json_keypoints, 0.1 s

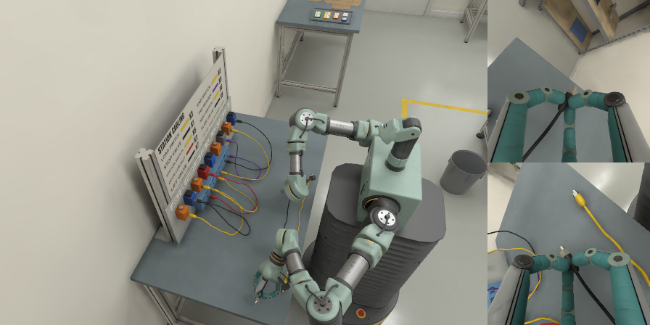R 385 -53 64, 16 -66 -73, -17 71 -68, 9, tips 0 -7 130, 15 6 133, -13 6 133. L 390 487 76, 25 64 -73, 25 68 68, 10, tips 0 8 130, 15 -6 133, -13 -6 133. Base. Camera 265 911 1299, 23 -62 -75, -95 -31 -3
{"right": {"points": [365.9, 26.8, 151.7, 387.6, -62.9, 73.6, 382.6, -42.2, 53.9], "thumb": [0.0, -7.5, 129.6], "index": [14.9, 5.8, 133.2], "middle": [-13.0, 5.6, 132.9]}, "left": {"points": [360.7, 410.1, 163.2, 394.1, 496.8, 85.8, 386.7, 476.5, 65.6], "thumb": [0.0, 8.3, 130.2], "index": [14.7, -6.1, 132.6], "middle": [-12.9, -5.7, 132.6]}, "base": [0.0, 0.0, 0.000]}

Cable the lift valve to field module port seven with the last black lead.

{"right": {"points": [393.2, 29.8, 183.8, 416.5, -58.0, 104.7, 412.3, -44.3, 90.8], "thumb": [0.0, -5.8, 128.9], "index": [4.1, 2.5, 126.4], "middle": [-3.0, 1.9, 126.3]}, "left": {"points": [374.0, 398.0, 200.6, 419.8, 476.3, 121.5, 412.9, 463.7, 107.5], "thumb": [0.0, 7.1, 130.1], "index": [3.1, -3.0, 125.1], "middle": [-1.9, -2.7, 124.6]}, "base": [0.2, 0.0, 0.000]}
